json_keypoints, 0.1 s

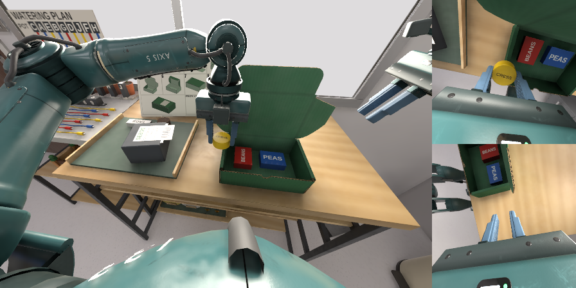R 455 -304 193, 0 42 -91, 100 -1 0, 24. L 397 37 121, 0 1 -100, 0 -100 -1, 46. Base. Head 8 43. Camera 111 12 370, 72 10 -68, 14 -99 0
{"right": {"points": [454.8, -354.9, 301.9, 432.9, -303.9, 193.2, 477.4, -304.5, 193.1]}, "left": {"points": [397.4, 36.3, 240.6, 396.7, 4.5, 120.3, 397.0, 70.2, 120.9]}, "base": [0.0, 0.0, 0.000], "head": [0.141, 0.750]}

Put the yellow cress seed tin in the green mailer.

{"right": {"points": [454.8, -355.1, 301.8, 432.9, -304.0, 193.2, 477.4, -304.6, 193.0]}, "left": {"points": [386.6, -17.0, 240.6, 386.2, -43.6, 120.5, 386.5, 10.4, 120.7]}, "base": [0.0, 0.1, 0.000], "head": [0.138, 0.748]}
